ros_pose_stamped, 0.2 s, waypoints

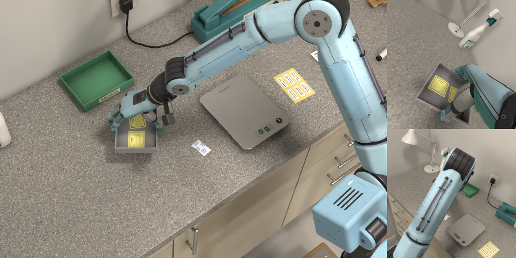R 755 281 986, 0 0 -100, 59 80 0, 96, tips 15 -15 121, 21 108 123, 4 106 125, -12 106 121, -28 101 104. Camera -52 769 2421, 42 -35 -84, -61 -79 4
pose: {position: {x: 0.7553, y: 0.2806, z: 0.9856}, orientation: {x: 0.313, y: 0.950, z: -0.002, w: 0.002}}
gripper: {position: 0.0960}
thumb: {thumb_x: 0.0147, thumb_y: -0.0146, thumb_z: 0.1210}
index: {index_x: 0.0212, index_y: 0.1079, index_z: 0.1228}
middle: {middle_x: 0.0041, middle_y: 0.1062, middle_z: 0.1251}
ring: {ring_x: -0.0122, ring_y: 0.1062, ring_z: 0.1212}
little: {little_x: -0.0282, little_y: 0.1014, little_z: 0.1040}

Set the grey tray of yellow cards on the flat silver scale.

pose: {position: {x: 0.7363, y: 0.2161, z: 0.9865}, orientation: {x: 0.237, y: 0.971, z: 0.002, w: -0.001}}
gripper: {position: 0.0918}
thumb: {thumb_x: 0.0115, thumb_y: -0.0064, thumb_z: 0.1221}
index: {index_x: 0.0208, index_y: 0.1005, index_z: 0.1251}
middle: {middle_x: 0.0039, middle_y: 0.1000, middle_z: 0.1258}
ring: {ring_x: -0.0114, ring_y: 0.1007, ring_z: 0.1224}
little: {little_x: -0.0282, little_y: 0.1015, little_z: 0.1041}
